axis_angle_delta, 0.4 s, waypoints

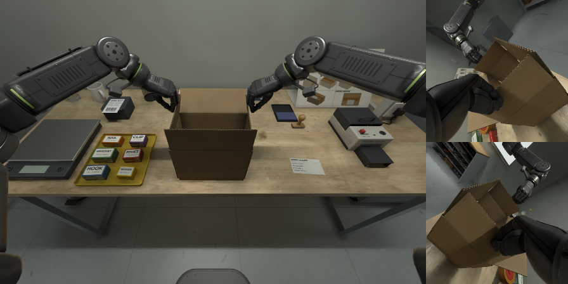R 573 -137 1144, 15 5 -99, -1 100 5, 0, tips 14 42 103, 18 46 106, 5 39 104, -11 42 102, -23 44 92. L 570 138 1147, 16 -5 -99, 1 100 -5, 0, tips 13 -41 103, 17 -46 106, 3 -38 104, -10 -42 102, -23 -44 92. Base. Head 0 49. Camera 133 0 1483, 66 0 -75, 0 -100 0

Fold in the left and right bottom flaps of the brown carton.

right position: 0.1 4.0 -1.1; rotation: -0.25 -0.57 0.79 0.1; thumb: 0.3 2.5 -1.6; index: -0.1 -1.8 -0.9; middle: -0.1 -0.6 -0.3; ring: 0.0 0.0 0.0; little: 0.0 0.0 0.0
left position: 0.0 -3.9 -1.1; rotation: 0.06 0.99 -0.11 0.1; thumb: 0.3 -2.0 -1.1; index: -0.1 1.5 -0.7; middle: 0.0 0.3 -0.2; ring: 0.0 0.0 0.0; little: 0.0 0.1 0.0
head: -0.1 0.0
